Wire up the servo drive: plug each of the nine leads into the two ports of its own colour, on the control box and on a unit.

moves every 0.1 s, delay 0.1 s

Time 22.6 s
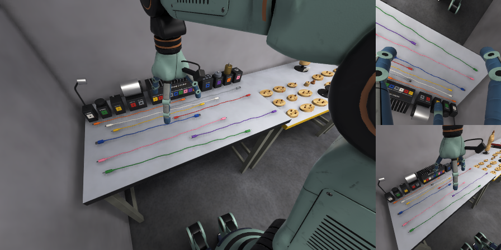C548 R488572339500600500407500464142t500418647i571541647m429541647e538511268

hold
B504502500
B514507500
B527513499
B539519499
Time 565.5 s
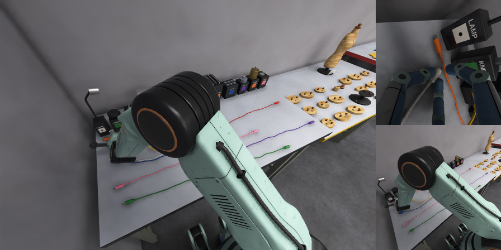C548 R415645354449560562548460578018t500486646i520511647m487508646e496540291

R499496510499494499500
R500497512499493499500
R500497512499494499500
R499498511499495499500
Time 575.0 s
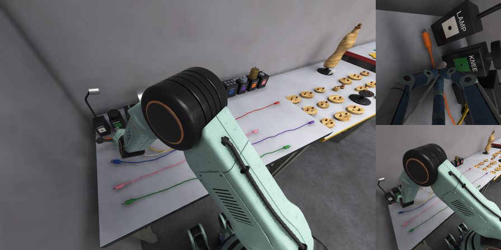C548 R418643359445556563548459578004t500491647i508507648m492506647e499540293

R500494495502504503500
R499496497501503502500
R499498497501502502500
hold
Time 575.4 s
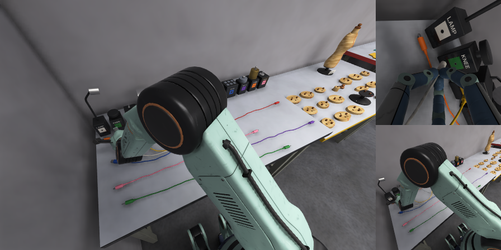C548 R418640357447551568555460573003t500491647i508506648m492505647e498539291

hold
hold
R499500500499501501500
R497500500499502502500
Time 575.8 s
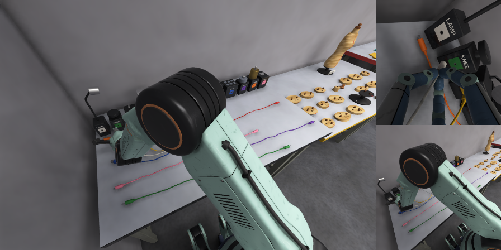C548 R418639357447550568556460573003t500491647i508506648m492505647e498539291

R495499498499503504500
R493498496499504507500
R491498495499506509500
R488498494498507510500
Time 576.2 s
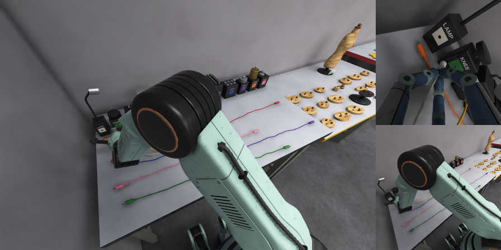C548 R415639356447547570563466570003t500491647i508505648m492505647e497540290

R487499495498508510500
R486500495498508510500
R486500495498506509500
R485500495499505508500
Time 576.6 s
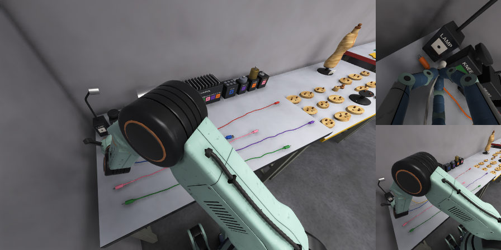C548 R409638354449542575575479563003t500491647i508505648m492505647e492543289

R485501494499504506500
R486501495499503505500
R489501498499503505500
R493501501499503505500
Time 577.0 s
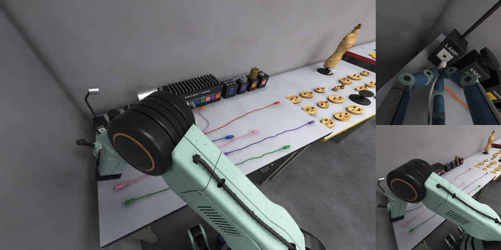C548 R403638352449538577580487559003t500491647i508505648m492505647e487546287

R496500502
R498500502
hold
hold
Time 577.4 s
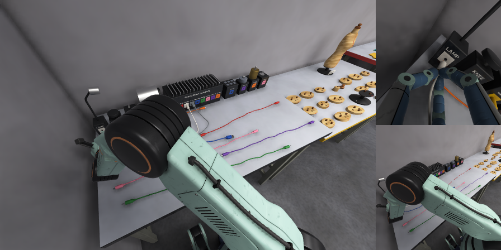C548 R402639352450537578581490557003t500491647i508505648m492505647e486548287

hold
R500499501
R499498502
R499499502
R499500502
R499500503
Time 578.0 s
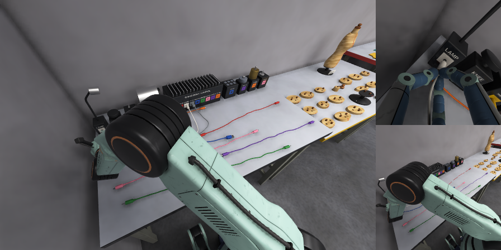C548 R401638353450537578581490557003t500491647i508505648m492505647e486548287

R499500503
hold
hold
R499499502501500500500t500502500i498498498m502497499
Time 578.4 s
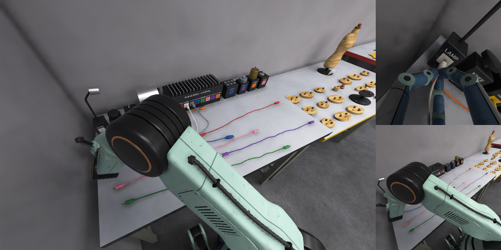C548 R401638354450537578581490557003t500491647i508505647m492505647e486549287

R499499503i497496498m503496499
R499500503502500501500t500504499i497495497m504495498
Rt500505498m506493497
R499502503502500501500t500507497m507492496
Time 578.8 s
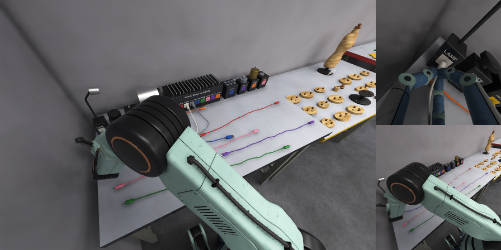C548 R401638354449535579581489557002t500490648i506502646m491505648e485549288

R499502503502500501500t500508496i499501500m509491494
R499501504502501501500
R499500504502501501500
R498500503502500501500t500502499i501503502m502499499
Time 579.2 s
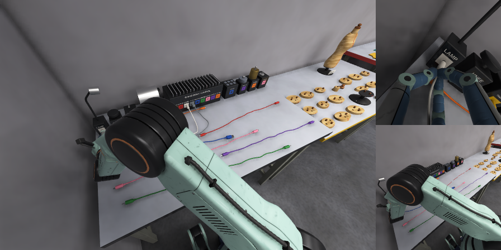C548 R401639354449533580582489556001t500491647i506502645m492505647e485550288

R497500503502500501500t500503498i502505503m503498498
R497499504502500501500t500504497i503506503m504497497
R498499504502500501500t500506497i504507504m506495496
Rt500507497i506507504m508493495
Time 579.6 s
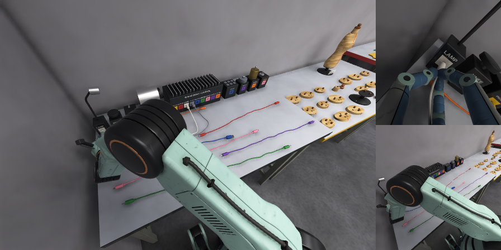C548 R400638355449530580582488556002t500491647i505503646m491506647e484551288

R500500504t500507497i508508504m509491494
hold
hold
hold
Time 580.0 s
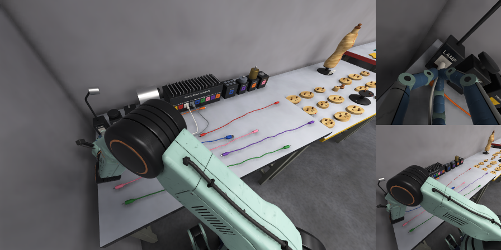C548 R401638355449529581582488556003t500492647i508506647m492506647e484551288

Rt500501500i497495498m502497500
R499499504m503495499
R499499504501500501500m504493498
R500501505m506491497
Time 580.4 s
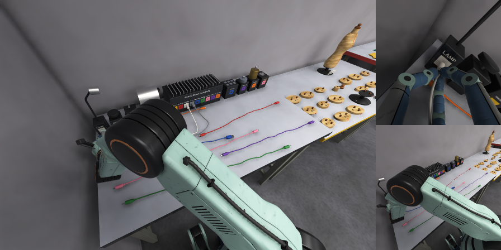C548 R401638355449529581582488556004t500491647i509505647m491506648e484551288

Rt500504499m508490496
R499502504t500506498m510490495
R497502504
R496502504501500500500
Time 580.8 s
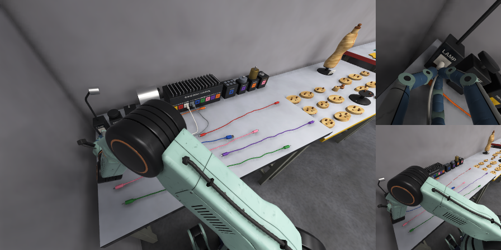C548 R401639355448529581582489556003t500489648i508504647m491504648e484552289

R496501503t500504498m502500498
R496500504t500506497i499500500m502501497
R496499504t500508495i498500499m502502497
R497499504t500509495m504500496
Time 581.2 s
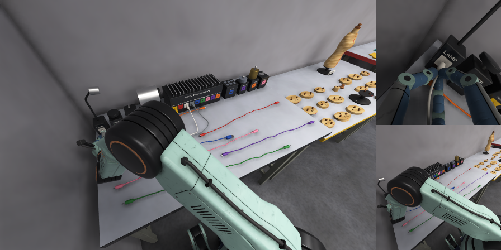C548 R400639355448528581582488556004t500490647i507505646m490506648e483553289

R498499504501500500500t500510494i499498500m508497495
Ri501496501m511494495
R499501504
R500501505500500501500
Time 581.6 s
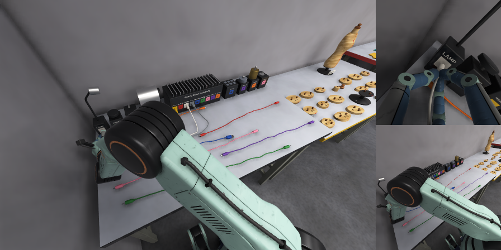C548 R400638355448527581582488556003t500493646i506506646m490507647e483553289

R499502506
Rt500499501i502498500m504495499
R497503505t500499502i503497501m506492499
R496503505501500500500t500500502i504496501m509491497
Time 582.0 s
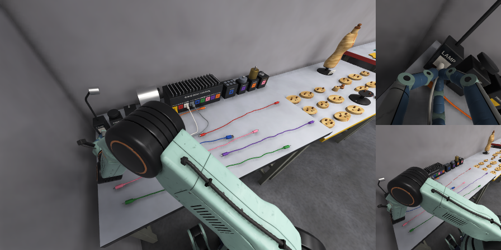C548 R400638356448527581582488556003t500490647i506504646m490506647e483553289

Rt500503501i504497502m511491496
R495500504t500508498i504500503m513492494
Rt500512495i504502504m513493492
R496499505
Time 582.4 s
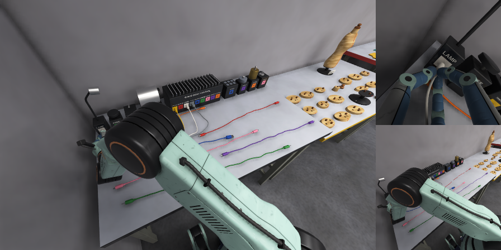C548 R400639356448526581582488556003t500488650i507502646m492504649e482554289

hold
R498501506t500506495i500503500m501500497
R498502506t500507493i500505499m499500498
Rt500507492i500506498m498500497
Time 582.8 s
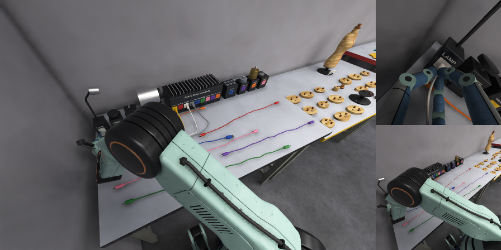C548 R400638356448526582582488556003t500489648i507503646m492506648e483553289

Rt500509491i501507500m502497496
Rt500510493i502506502m505494496
Rt500510497i502502504m509491497
hold
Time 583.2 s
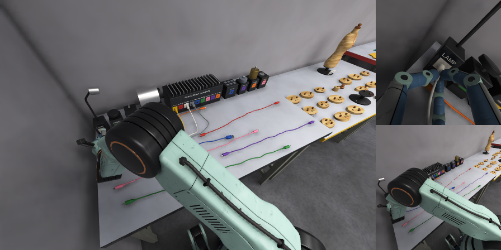C548 R400639357448526582582488556005t500493643i508509646m490507646e483554289

R500500501t500494502i507503500m497501500
Rt500489498i509505499m492503499
Rt500490497i508505499m491504499
Rt500492496i504502499m492504498
